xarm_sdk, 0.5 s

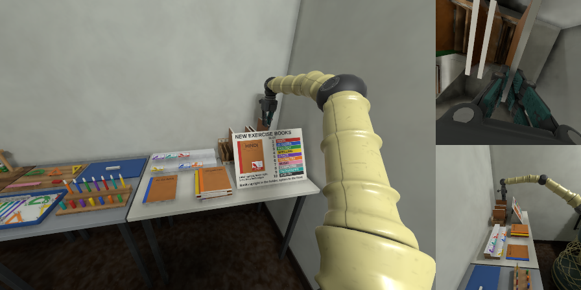R 803 -776 261, 0 0 -100, -32 -95 0, 11. Base. Head -29 28. Camera 130 -49 607, 77 -43 -47, -48 -88 0
arm.set_servo_cartesian([802.8, -775.6, 260.7, 179.9, 0.0, -18.8])
arm.set_gripper_position(82)
base.move(0.0, 0.0, 0.0)
head.move(-29.0, 28.1)

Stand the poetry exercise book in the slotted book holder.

arm.set_servo_cartesian([805.4, -774.9, 209.8, 179.5, 0.3, -18.8])
arm.set_gripper_position(189)
